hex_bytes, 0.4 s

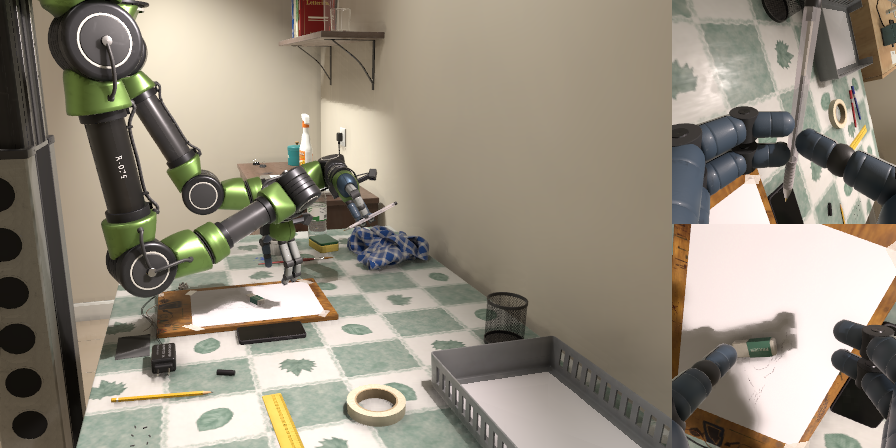R -131 449 1259, -4 98 18, 62 17 -76, 68, tips 0 -43 145, 12 43 146, -12 42 146. L 77 347 1312, 44 59 -68, -19 -67 -72, 1, tips 0 16 129, 12 -2 130, -12 -2 130. Camera 552, 0 26 97, 100 0 0

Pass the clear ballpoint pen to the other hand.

A50ADB4EC9A8929954746800800800800800800800800800800800800800800800FFF800800800800800800800800800
